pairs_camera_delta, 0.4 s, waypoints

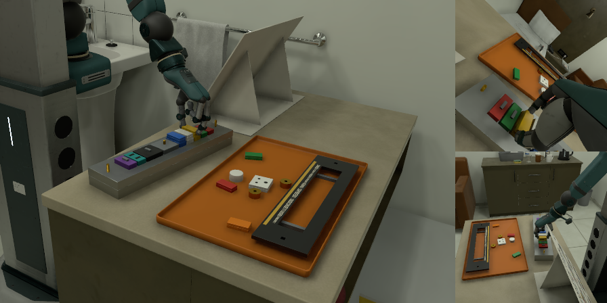R -85 -59 1069, -11 91 41, 79 33 -52, 22, tips 15 21 124, 15 70 125, 7 45 63. Base. Camera 475, 6 -90 -43

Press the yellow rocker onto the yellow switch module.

position x=-1 y=+2 z=+1 rotation rx=-0.2 ry=+0.1 rz=+0.2 grip=-16 thumb thumb_x=+2 thumb_y=+24 thumb_z=-6 index index_x=+3 index_y=-22 index_z=-6 middle middle_x=+0 middle_y=-1 middle_z=+0 | base forward=+0 left=+0 turn_left=+0.0
